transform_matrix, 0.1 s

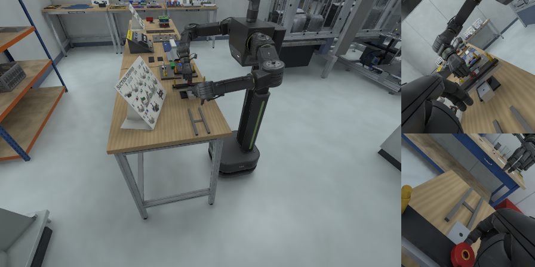R 445 48 1011, -2 2 -100, 0 100 2, 15, tips 10 20 104, 14 59 105, 5 37 58, -8 34 53, -18 34 48. L 445 355 1070, -1 -34 -94, -1 94 -34, 52, tips 13 -7 105, 20 -71 106, 6 -72 105, -9 -34 55, -18 -33 50. Base. Camera 655 1177 1595, -19 -71 -67, -97 23 2
right matrix: -1.000 -0.001 -0.019 0.445 -0.001 1.000 0.015 0.048 0.019 0.015 -1.000 1.011; gripper: 0.015; thumb: 0.010 0.020 0.104; index: 0.014 0.059 0.105; middle: 0.005 0.037 0.058; ring: -0.008 0.034 0.053; little: -0.018 0.034 0.048
left matrix: -1.000 -0.005 -0.005 0.445 -0.003 0.940 -0.341 0.355 0.007 -0.341 -0.940 1.070; gripper: 0.052; thumb: 0.013 -0.007 0.105; index: 0.020 -0.071 0.106; middle: 0.006 -0.072 0.105; ring: -0.009 -0.034 0.055; little: -0.018 -0.033 0.050
base: 0.000 0.000 0.000

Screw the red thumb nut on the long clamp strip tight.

right matrix: -1.000 0.000 -0.018 0.444 0.000 1.000 0.015 0.048 0.018 0.015 -1.000 1.012; thumb: 0.015 0.018 0.104; index: 0.012 0.061 0.105; middle: 0.005 0.037 0.057; ring: -0.008 0.034 0.052
left matrix: -1.000 -0.005 -0.005 0.445 -0.003 0.940 -0.341 0.355 0.006 -0.341 -0.940 1.070; index: 0.020 -0.072 0.106; ring: -0.009 -0.034 0.056; little: -0.017 -0.033 0.050
